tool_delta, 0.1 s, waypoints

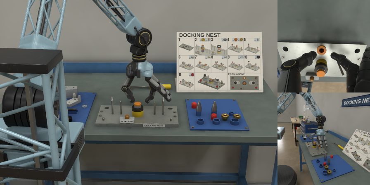R -3 693 1525, 0 100 0, 100 0 -6, 43, tips 0 -34 176, 30 122 159, 0 32 178, -30 125 157. Base. Camera 750, 0 40 92, 100 1 0

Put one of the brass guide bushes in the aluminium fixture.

R492542476501499509495t500500501i500502498m500498500r500501500 B500500500
